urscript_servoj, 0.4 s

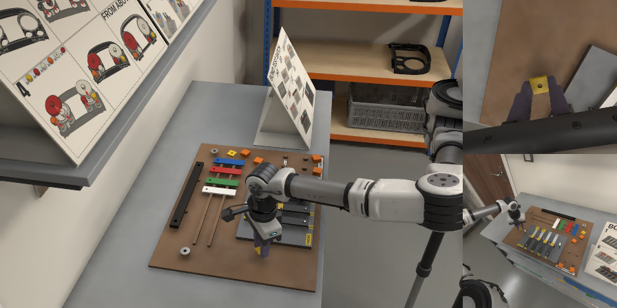R joints -81 101 102 105 82 76 -56, 667 246 41, 0 0 -100, 56 -83 0, 24. Torso joints 653. Base. Camera 573 1006 915, 17 -78 -60, -98 -20 -2
servoj([-1.4178, 1.7670, 1.7730, 1.8389, 1.4318, 1.3257, -0.9795])
rq_move(199)
set_torso([0.653])
set_base([0.000, 0.000, 0.0000])

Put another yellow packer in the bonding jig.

servoj([-1.2868, 1.8069, 1.7071, 1.9043, 1.3907, 1.3656, -0.9305])
rq_move(221)
